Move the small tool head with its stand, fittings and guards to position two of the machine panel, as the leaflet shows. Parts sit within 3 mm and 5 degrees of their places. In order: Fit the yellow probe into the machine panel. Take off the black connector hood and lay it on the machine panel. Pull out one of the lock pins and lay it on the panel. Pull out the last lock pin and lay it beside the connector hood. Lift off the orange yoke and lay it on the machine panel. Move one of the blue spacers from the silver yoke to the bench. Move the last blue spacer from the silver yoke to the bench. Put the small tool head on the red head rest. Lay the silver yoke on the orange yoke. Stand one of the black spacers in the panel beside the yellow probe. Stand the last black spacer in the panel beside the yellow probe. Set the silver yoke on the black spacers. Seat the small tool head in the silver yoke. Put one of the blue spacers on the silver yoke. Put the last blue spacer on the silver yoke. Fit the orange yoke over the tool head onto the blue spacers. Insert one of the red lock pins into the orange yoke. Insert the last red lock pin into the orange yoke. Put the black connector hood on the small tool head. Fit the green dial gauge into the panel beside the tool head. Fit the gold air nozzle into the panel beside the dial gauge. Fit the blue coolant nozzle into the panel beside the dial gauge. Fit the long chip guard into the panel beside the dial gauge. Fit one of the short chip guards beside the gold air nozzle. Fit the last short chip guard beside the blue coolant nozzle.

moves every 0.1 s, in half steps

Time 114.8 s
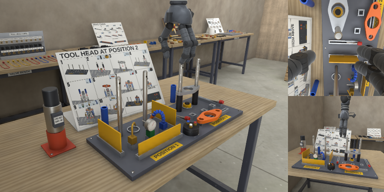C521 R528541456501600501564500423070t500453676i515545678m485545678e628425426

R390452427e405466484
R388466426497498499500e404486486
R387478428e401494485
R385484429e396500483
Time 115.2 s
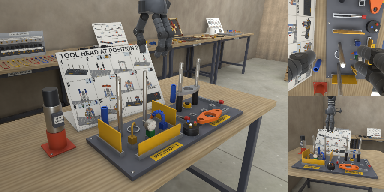C521 R505534442502600500565499424070t500453676i515545678m485545678e608419422

R383492430e394504480
R380498429501498502500e385486464
R383506434e386486457
R383508434501498502500e388506461
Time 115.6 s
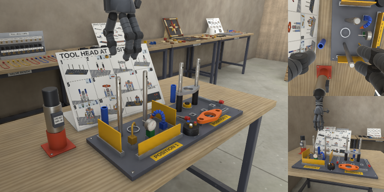C521 R480534428502600501565499424070t500453676i515545678m485545678e584416414

R382518433e385528464
R382524437e386534461
R383530439501498502500
R385534440
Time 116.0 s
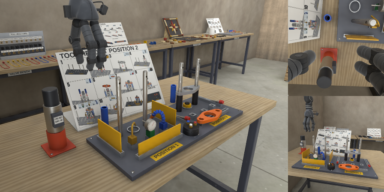C521 R455539415502600500566499425070t500453676i515545678m485545678e560421405

R393538443
R405538449
R428534462
R454524475
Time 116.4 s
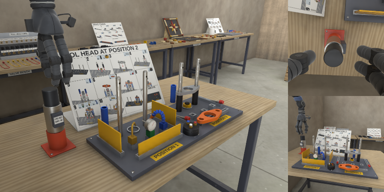C521 R435547405502600500566499425070t500453676i515545678m485545678e540430396

R477512488
hold
hold
hold
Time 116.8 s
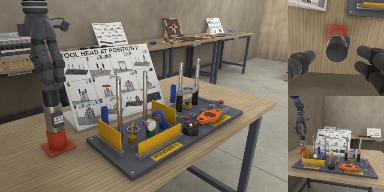C521 R432549404501600501566500425070t500453676i515545678m485545678e538432394

hold
hold
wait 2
R503498497
hold
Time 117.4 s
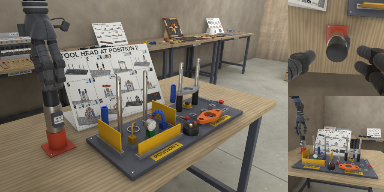C521 R432549404501600501566500425070t500453676i515545678m485545678e538432394

R501498497
hold
R499506498t500505500i500495500m500495500
R501522497
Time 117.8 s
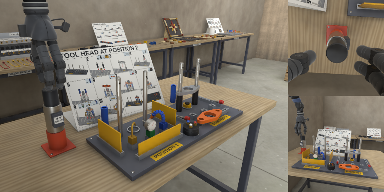C521 R432550404501600501566500425066t500455676i515543678m485543678e538432394

R501536497i500495500m500495500
R501542497t500505500i500495500m500495500e487530501
R499542498t500505500e489528500
R500538496t500502500
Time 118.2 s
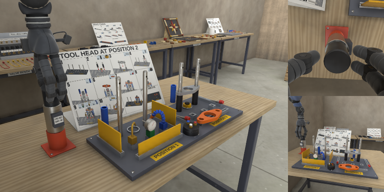C521 R432559404501600500566500425055t500461676i515538678m485538678e537437395

R500526496t500504499i500496499m500496499
Rt500500501i500499500m500499500
hold
Rt500498501i500501501
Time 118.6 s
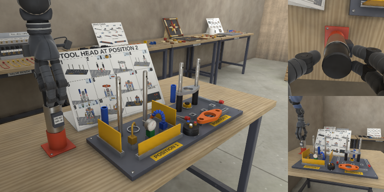C521 R432562404501600501566500425054t500461677i515537678m485537678e536439396

Ri500501500m500501500
Rt500509500i500492500m500491500
R501500497t500513500i500488500m500488500
Rt500513500i500488500m500488500
Rt500504499i500497500m500497500
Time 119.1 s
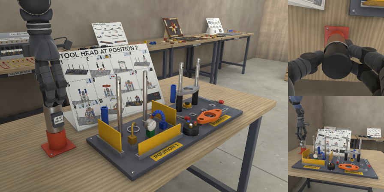C521 R432562404501600501566500425036t500470677i515528678m485528679e537439396

Rt500509497i500496498m500495498
Rt500516494i500490496m500489496
Rt500520492i500487495m500486495
R501498497i500487496
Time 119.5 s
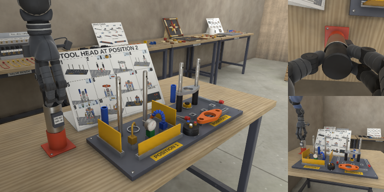C521 R432562404501600501566500425033t500472676i515527677m485527678e537439396

Rt500521493i500485496m500484496
Rt500521493m500484495
hold
R501484497
R501462497
R499434498
R501412497
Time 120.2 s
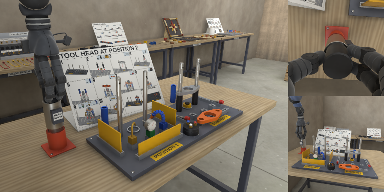C521 R432557404501600501566500425033t500472676i515528678m485527678e538436395

R506412499500498500500
R511434506
R527460521
R547470540
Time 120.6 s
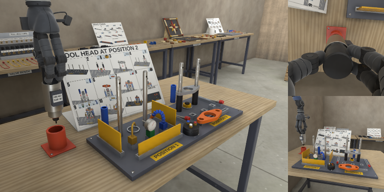C521 R435544406501600501567500426033t500472676i515528678m485527678e542428396

R569468561e556480536
R588464574e572474542
R596460582e578474542
R595460584e578476537
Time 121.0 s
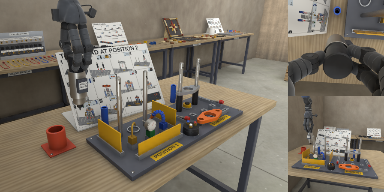C521 R451539421501600501567500426033t500472676i515528678m485527678e557423405

R594460587e575480534
R594462587e573482531
R593464585e571484525
R594466583e567486522
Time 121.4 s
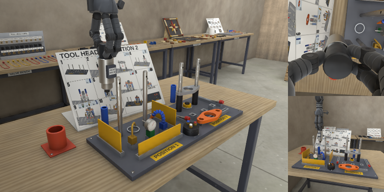C521 R471533440500600500567500426033t500472676i515528678m485527678e575418412

R597464584e566486521
R596464582500502500500e563486518
R600468580e565490517
R601468578e564492515
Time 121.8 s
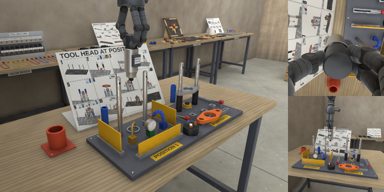C521 R489529455500600500566500425033t500472676i515528678m485527678e592414416

R603470574e562490511
R606472569e562494511
R611474562e568496511
R618480552e573498511
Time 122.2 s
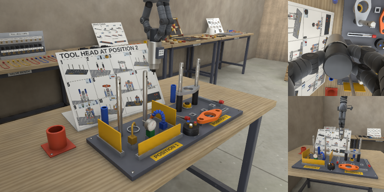C521 R515524473500600500566500425033t500472676i515528678m485527678e609412419

R620488538e580498508
R617498517e587502507
R606516492e587510507
R585532470e576516508
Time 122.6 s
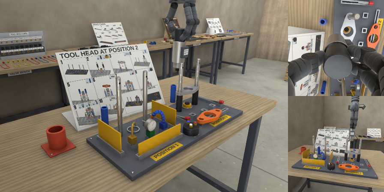C521 R539526478500600500566500425033t500472676i515528678m485528678e630411420

R559542465e551522510
R532540473e525526513
R509526485e505522511
R500508491e494514507
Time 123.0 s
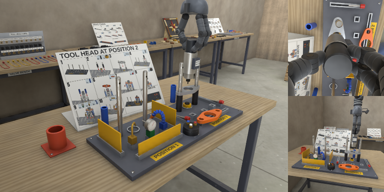C521 R548536473501600500566500425033t500472676i515528678m485528678e639415421

Re493506503
hold
hold
hold
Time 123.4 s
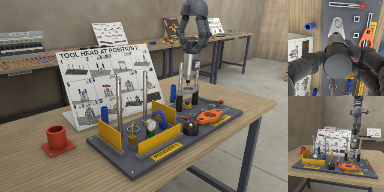C521 R548536473501600500566499425033t500472676i515528678m485528678e640415421

R498490496
R496488495
hold
hold
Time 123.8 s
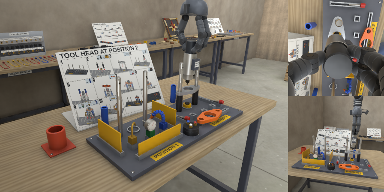C521 R547536473501600500566500425033t500472676i515528678m485528678e639415421

hold
R501516497498500496500
R499540498498502495500e477542521
R499548498498502495500e484558527
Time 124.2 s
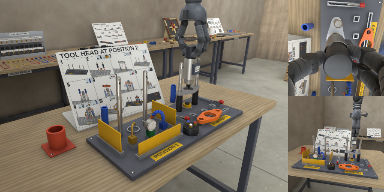C521 R548541473503600499566498425033t500472676i515528678m485528678e637419423

R499538498
R500526496
R499516494t500519493i500484494
R499512494
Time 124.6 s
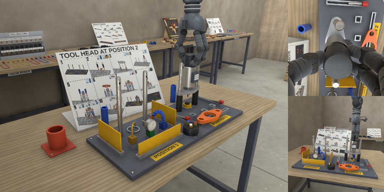C521 R548550473504600498566497425033t500472676i515528678m485527678e637425426

R498514496
R499508498
hold
hold
hold
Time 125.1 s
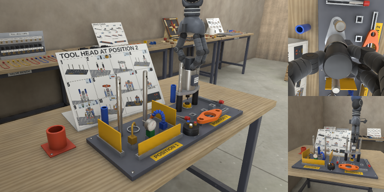C521 R548553473503600499566497425033t500472676i515527678m485527678e637427426

R498496496t500510497i500492498m500491498
Rt500501500i500499500m500499500
R498494496t500499500i500501500m500502500
R499490498t500498500i500503500m500503500
R501472497t500497500i500504500m500504500
